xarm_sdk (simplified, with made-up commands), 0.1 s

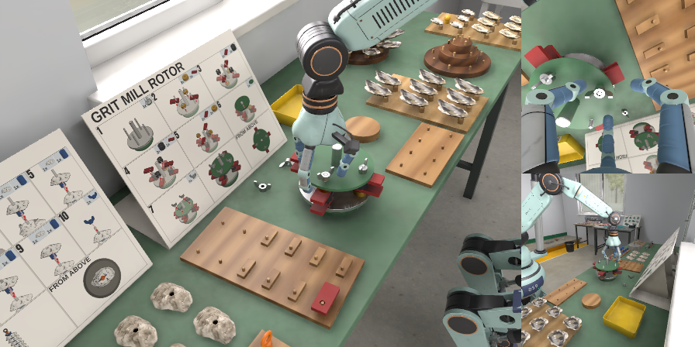R 458 283 853, 0 0 -100, 87 49 0, 73, tips 0 -44 146, 39 22 146, -39 23 147. Base. Camera 200 930 1441, 39 -66 -65, -88 -47 -6
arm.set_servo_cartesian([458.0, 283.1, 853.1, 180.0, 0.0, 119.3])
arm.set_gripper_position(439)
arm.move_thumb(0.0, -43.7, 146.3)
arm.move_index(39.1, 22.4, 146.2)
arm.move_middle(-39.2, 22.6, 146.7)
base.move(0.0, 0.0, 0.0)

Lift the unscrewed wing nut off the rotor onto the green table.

arm.set_servo_cartesian([445.0, 277.7, 848.1, 180.0, 0.0, 119.3])
arm.set_gripper_position(319)
arm.move_thumb(0.0, -31.8, 146.3)
arm.move_index(29.1, 16.4, 146.2)
arm.move_middle(-29.1, 16.6, 146.7)
base.move(-0.1, 0.2, 0.0)
